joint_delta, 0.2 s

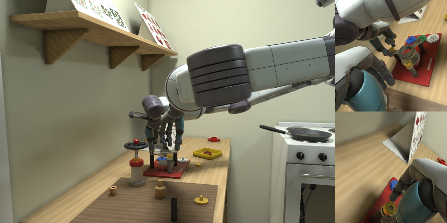R joints 82 17 -71 68 30 -108 114, 850 -125 111, 0 0 -100, 30 -95 0, 19, tips 21 31 153, 22 86 155, 9 54 93. L joints 95 45 -91 112 57 -54 38, 676 48 189, 0 0 -100, -80 60 0, 49, tips 21 -23 153, 30 -93 155, 6 -93 154. Torso joints 521. Base. Camera 281 1089 457, 37 -92 -12, -93 -37 -1

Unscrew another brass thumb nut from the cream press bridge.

R500500500500500500499497t501503500i500496500m500500500 L500500500500500500500501t500500500i500501500m500501500
